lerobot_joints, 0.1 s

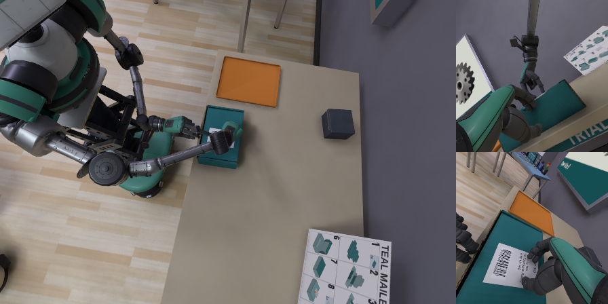R joints 81 22 -80 56 104 -58 -51, 623 -45 872, 2 0 -100, 26 96 1, 36, tips 14 20 125, 23 72 125, 6 72 126, -9 40 66, -21 39 59. L joints 19 12 -66 95 -76 -67 92, 483 -49 832, 82 2 -57, -57 -3 -82, 34, tips 15 -22 124, 23 -71 126, 6 -71 126, -10 -41 66, -22 -39 59. Torso joints 251. Base. Camera 643 -418 1756, -1 33 -94, 98 17 5
{"right_j1.pos": 81.4, "right_j2.pos": 22.2, "right_j3.pos": -80.0, "right_j4.pos": 55.8, "right_j5.pos": 103.7, "right_j6.pos": -58.1, "right_j7.pos": -51.3, "right_grip.pos": 38, "right_thumb_x.pos": 14.4, "right_thumb_y.pos": 20.4, "right_thumb_z.pos": 124.8, "right_index_x.pos": 23.4, "right_index_y.pos": 72.2, "right_index_z.pos": 125.0, "right_middle_x.pos": 6.2, "right_middle_y.pos": 71.6, "right_middle_z.pos": 125.7, "right_ring_x.pos": -9.5, "right_ring_y.pos": 40.0, "right_ring_z.pos": 66.1, "right_little_x.pos": -21.2, "right_little_y.pos": 39.0, "right_little_z.pos": 59.4, "left_j1.pos": 19.1, "left_j2.pos": 11.7, "left_j3.pos": -65.6, "left_j4.pos": 95.4, "left_j5.pos": -76.1, "left_j6.pos": -66.7, "left_j7.pos": 91.7, "left_grip.pos": 35, "left_thumb_x.pos": 15.1, "left_thumb_y.pos": -22.2, "left_thumb_z.pos": 124.4, "left_index_x.pos": 23.2, "left_index_y.pos": -71.2, "left_index_z.pos": 125.6, "left_middle_x.pos": 6.4, "left_middle_y.pos": -71.1, "left_middle_z.pos": 125.5, "left_ring_x.pos": -9.7, "left_ring_y.pos": -40.6, "left_ring_z.pos": 66.0, "left_little_x.pos": -21.5, "left_little_y.pos": -39.1, "left_little_z.pos": 59.3, "t1.pos": 250.5, "forward.pos": 0.0, "left.pos": 0.0, "turn_left.pos": 0.0}

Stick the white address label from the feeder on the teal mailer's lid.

{"right_j1.pos": 80.2, "right_j2.pos": 26.2, "right_j3.pos": -80.7, "right_j4.pos": 63.3, "right_j5.pos": 102.2, "right_j6.pos": -56.5, "right_j7.pos": -47.5, "right_grip.pos": 41, "right_thumb_x.pos": 17.2, "right_thumb_y.pos": 17.5, "right_thumb_z.pos": 125.2, "right_index_x.pos": 24.0, "right_index_y.pos": 72.8, "right_index_z.pos": 125.6, "right_middle_x.pos": 6.3, "right_middle_y.pos": 71.8, "right_middle_z.pos": 125.4, "right_ring_x.pos": -9.5, "right_ring_y.pos": 40.0, "right_ring_z.pos": 66.2, "right_little_x.pos": -21.1, "right_little_y.pos": 39.2, "right_little_z.pos": 59.5, "left_j1.pos": 19.2, "left_j2.pos": 11.6, "left_j3.pos": -65.5, "left_j4.pos": 95.3, "left_j5.pos": -76.0, "left_j6.pos": -66.7, "left_j7.pos": 91.6, "left_grip.pos": 36, "left_thumb_x.pos": 14.9, "left_thumb_y.pos": -21.9, "left_thumb_z.pos": 124.7, "left_index_x.pos": 24.2, "left_index_y.pos": -71.2, "left_index_z.pos": 125.6, "left_middle_x.pos": 6.3, "left_middle_y.pos": -71.1, "left_middle_z.pos": 125.6, "left_ring_x.pos": -9.7, "left_ring_y.pos": -40.6, "left_ring_z.pos": 66.1, "left_little_x.pos": -21.1, "left_little_y.pos": -39.3, "left_little_z.pos": 58.5, "t1.pos": 250.3, "forward.pos": 0.0, "left.pos": 0.0, "turn_left.pos": 0.0}
